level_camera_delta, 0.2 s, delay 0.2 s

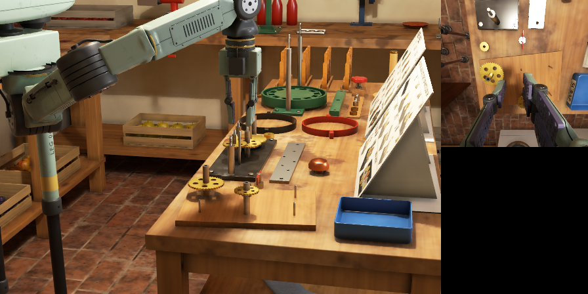R 39 408 1565, 0 100 -1, 97 0 -23, 28. Base. Camera 603, 0 29 96, 100 1 0

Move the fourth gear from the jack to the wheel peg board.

R496471596500500500500 B500500500
